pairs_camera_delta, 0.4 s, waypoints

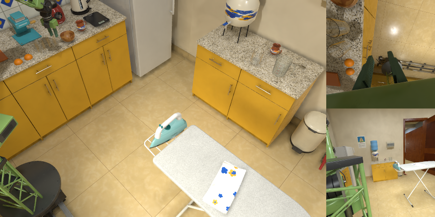R -818 -547 1929, 0 64 77, 94 26 -22, 36. Base. Camera 2231, 0 -64 -77

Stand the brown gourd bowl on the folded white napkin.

position x=+0 y=+1 z=+0 rotation rx=+0.1 ry=-0.1 rz=+0.1 | base forward=+2 left=+4 turn_left=+0.3
